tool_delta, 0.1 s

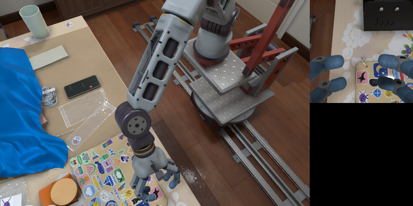R 19 681 125, 29 82 -50, -86 0 -50, 46, tips 18 -31 131, 18 31 130, -18 31 131, -18 -30 130. Camera 850, 0 85 53, 100 0 0

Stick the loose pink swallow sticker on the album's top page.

done
